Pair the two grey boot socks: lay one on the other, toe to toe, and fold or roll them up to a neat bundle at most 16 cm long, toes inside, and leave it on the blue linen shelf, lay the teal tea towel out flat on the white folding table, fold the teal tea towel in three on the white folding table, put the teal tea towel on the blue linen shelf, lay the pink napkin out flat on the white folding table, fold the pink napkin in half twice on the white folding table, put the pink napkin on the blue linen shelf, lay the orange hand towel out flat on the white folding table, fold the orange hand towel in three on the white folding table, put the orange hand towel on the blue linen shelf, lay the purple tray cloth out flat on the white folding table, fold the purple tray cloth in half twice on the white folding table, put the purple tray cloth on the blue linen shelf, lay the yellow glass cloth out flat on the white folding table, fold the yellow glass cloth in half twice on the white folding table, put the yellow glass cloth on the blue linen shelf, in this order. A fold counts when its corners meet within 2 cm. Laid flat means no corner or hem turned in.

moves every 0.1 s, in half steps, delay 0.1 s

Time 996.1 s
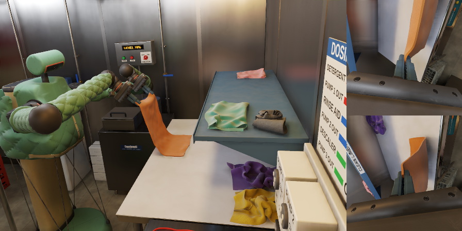C520 R445608616572569491431572509003e368581503 L458612674568570478434572522003e434629798

R489446501500500503500 L484440500e506440500
R487448500 L485440503503500503500e502432504
R486448498500500503500e500498500 L485442503502500504500e499438504
R483446499e495478503 L483442501e496440505
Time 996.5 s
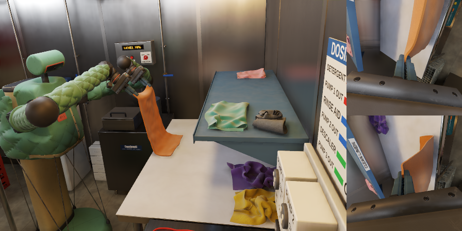C520 R443597617571570491430571509003e366574504 L456600675567571479433570522003e435616798

R484448500 L486444501e493442505
R483450501500500503500 L486448501502500501500
R486462501 L489460501e501472496
R491468498 L491472498
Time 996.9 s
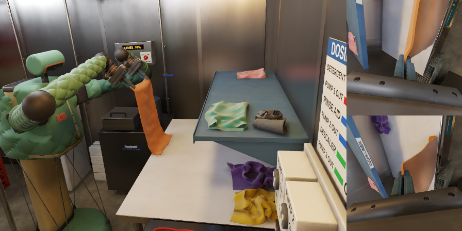C520 R440587617569572491429570509003e364568505 L453589675566572479432570522003e434604798

R493484499 L493484499e499488502
R496494499
hold
hold
